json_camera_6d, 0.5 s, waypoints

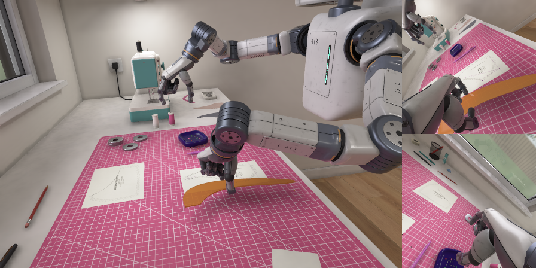R -80 -109 860, 6 93 37, -99 11 -11, 48, tips 15 3 124, 15 88 123, 6 44 75, -10 40 66, -22 39 60. L 56 124 631, 6 93 37, 25 34 -90, 20, tips 17 -22 107, 17 -70 108, 7 -45 63, -10 -43 56, -22 -42 51. Camera 391, -6 -93 -37
{"right": {"position": [-0.080, -0.109, 0.860], "rotation": [0.145, 0.362, -0.921, -0.988, 0.110, -0.112], "gripper": 0.048, "thumb": [0.015, 0.003, 0.124], "index": [0.015, 0.088, 0.123], "middle": [0.006, 0.044, 0.075], "ring": [-0.010, 0.040, 0.066], "little": [-0.022, 0.039, 0.060]}, "left": {"position": [0.056, 0.124, 0.631], "rotation": [0.965, -0.151, 0.214, 0.255, 0.342, -0.904], "gripper": 0.020, "thumb": [0.017, -0.022, 0.107], "index": [0.017, -0.070, 0.108], "middle": [0.007, -0.045, 0.063], "ring": [-0.010, -0.043, 0.056], "little": [-0.022, -0.042, 0.051]}}

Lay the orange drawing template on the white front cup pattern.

{"right": {"position": [-0.080, -0.109, 0.860], "rotation": [0.145, 0.361, -0.921, -0.988, 0.111, -0.112], "gripper": 0.016, "thumb": [0.017, 0.025, 0.106], "index": [0.017, 0.069, 0.108], "middle": [0.006, 0.044, 0.075], "ring": [-0.010, 0.040, 0.066], "little": [-0.022, 0.039, 0.060]}, "left": {"position": [0.045, 0.093, 0.738], "rotation": [0.963, -0.154, 0.220, 0.261, 0.343, -0.902], "gripper": 0.005, "thumb": [0.017, -0.029, 0.105], "index": [0.018, -0.062, 0.104], "middle": [0.007, -0.045, 0.063], "ring": [-0.010, -0.043, 0.056], "little": [-0.021, -0.041, 0.051]}}
